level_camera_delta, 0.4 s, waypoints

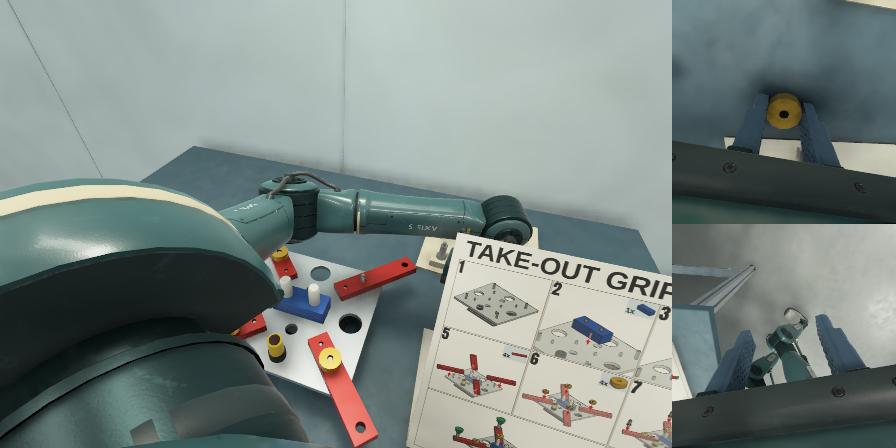R 485 356 -226, 0 100 0, -5 0 -100, 60. L 232 502 352, 0 100 0, 88 0 -48, 31. Base. Head 50 40. Camera 523, 0 64 77, 100 0 0

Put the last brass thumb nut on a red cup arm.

R499500499 L480460500500483501469 B500500500
